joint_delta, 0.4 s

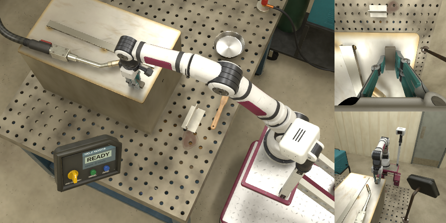R joints -11 38 -7 56 4 86 5, 864 82 376, 0 0 -100, 0 100 0, 23. Torso joints 444. Camera 304 742 1976, 22 -34 -91, -90 -43 -6

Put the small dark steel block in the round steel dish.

R507500500445499555498477
